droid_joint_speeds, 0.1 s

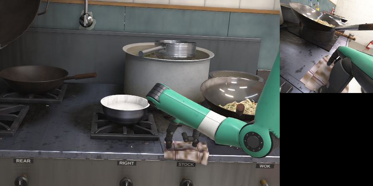R joints -1 6 95 -42 -110 121, 525 -144 823, 21 -18 -96, -59 -81 2, 55, tips 20 7 153, 21 109 155, 9 55 93. Camera -270 1067 1442, 62 -73 -29, -75 -66 6

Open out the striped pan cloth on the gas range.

[0.01, -0.01, 0.27, -0.02, -0.13, -0.22, 0.49, 0.000, 0.000, 0.000, 0.000, 0.000, 0.000, 0.000, 0.000, 0.000]
